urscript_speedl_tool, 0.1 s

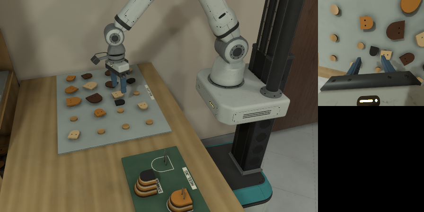R -166 611 997, 0 100 -1, -63 1 78, 59. Base. Camera 709, 0 58 81, 100 0 0

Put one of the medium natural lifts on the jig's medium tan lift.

speedl(in_tool([-0.027, 0.185, 0.094, -0.02, 0.08, 0.40]), a=5)
rq_move(117)
set_base([0.000, 0.000, 0.00])
